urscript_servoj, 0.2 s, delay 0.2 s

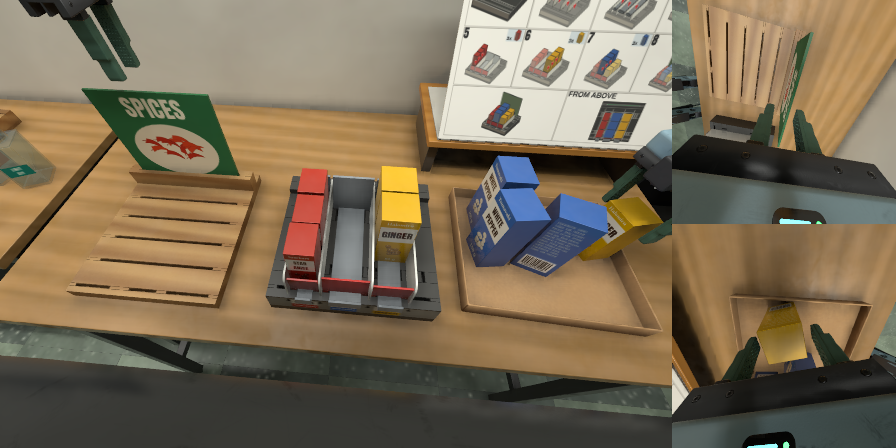R joints 142 66 -119 97 98 -82 104, 502 -435 925, 0 0 -100, -97 -23 0, 72. L joints 142 45 -97 76 -76 103 -58, 574 333 1090, 0 0 -100, 100 0 0, 28. Torso joints 389. Base. Camera 193 6 1281, 58 5 -81, 8 -100 0
servoj([2.4798, 1.1591, -2.0740, 1.6844, 1.7166, -1.4379, 1.8171]) # right
rq_move(89) # right
servoj([2.4794, 0.7779, -1.6991, 1.3214, -1.3245, 1.7997, -1.0200]) # left
rq_move(190) # left
set_torso([0.389])
set_base([0.000, 0.000, 0.0000])

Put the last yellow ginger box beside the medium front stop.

servoj([2.4809, 1.1594, -2.0723, 1.6844, 1.7173, -1.4402, 1.8170]) # right
rq_move(151) # right
set_base([0.000, 0.000, -0.0003])
